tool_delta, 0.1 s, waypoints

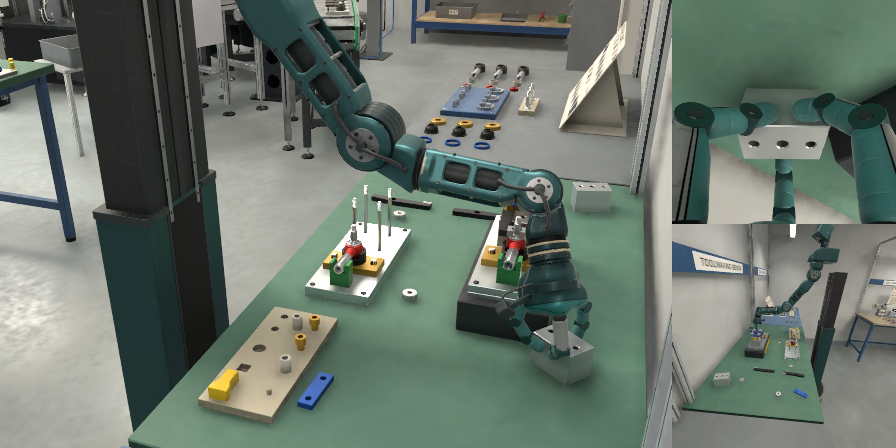R 319 654 919, 12 99 8, -2 -8 100, 40, tips 0 -15 145, 15 9 147, -45 26 153. Base. Camera 699, -1 43 90, 100 2 0

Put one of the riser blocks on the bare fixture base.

R500500498500498501485t500510495i475486482m550471477 B500500500
